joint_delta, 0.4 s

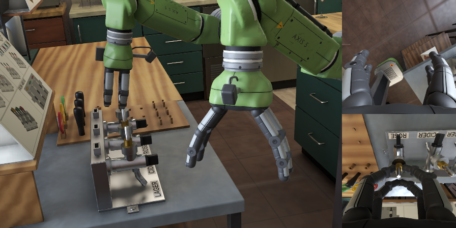R joints -17 20 26 72 125 136 54, 602 -57 146, 20 -1 -98, 0 100 -1, 11, tips 18 -13 146, 18 14 146, -18 7 143, -18 -5 143. L joints 21 -25 64 85 107 154 -123, 422 360 168, 11 16 -98, 84 -54 0, 126, tips 18 74 147, 18 -74 147, -18 -74 147, -18 74 147. Torso joints 806. Base. Camera 607 924 501, -13 -92 -38, -98 17 -7

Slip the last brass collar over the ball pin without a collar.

R500499494502508489508503t500498500i500502500m500502500r500499500 B500500500
